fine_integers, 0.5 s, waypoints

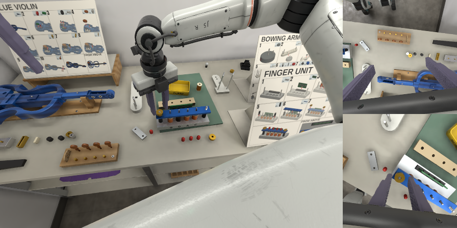R 451 -104 124, 0 0 -100, 19 -98 0, 41. L 483 219 346, 0 0 -100, 0 100 0, 128. Base. Head -22 53. Camera 139 -28 510, 56 -22 -80, -37 -93 0
45093,-10383,12351,31249,2940,0,4056,48257,21888,34638,11,-31415,5,12800,0,0,0,-3822,9251

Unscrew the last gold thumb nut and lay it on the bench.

45100,-10356,10112,31236,3052,-28,3656,48268,21896,34610,15,-31415,6,12800,-6,-3,-2,-3821,9250
